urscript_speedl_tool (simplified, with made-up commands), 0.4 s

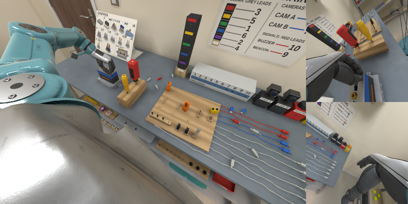R 546 164 -163, 0 100 0, 71 0 71, 96, tips 15 -12 123, 21 106 124, 4 106 125. L -270 455 585, 1 100 0, -100 1 3, 1, tips 15 -39 124, 24 -55 125, 7 -55 125. Base. Head 45 52. Camera 569, 0 79 61, 100 0 0

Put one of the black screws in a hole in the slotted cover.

right: speedl(in_tool([0.000, 0.000, 0.000, 0.00, 0.00, 0.00]), a=5)
right: rq_move(0)
right: set_thumb([0.000, 0.000, 0.000])
right: set_index([0.000, 0.000, 0.000])
right: set_middle([0.000, 0.000, 0.000])
left: speedl(in_tool([0.000, 0.000, 0.000, 0.00, 0.00, 0.00]), a=5)
left: rq_move(240)
left: set_thumb([0.000, 0.008, 0.001])
left: set_index([0.001, -0.009, 0.001])
left: set_middle([0.000, -0.008, 0.001])
set_base([0.000, 0.000, 0.000])
set_head([0.00, 0.00])
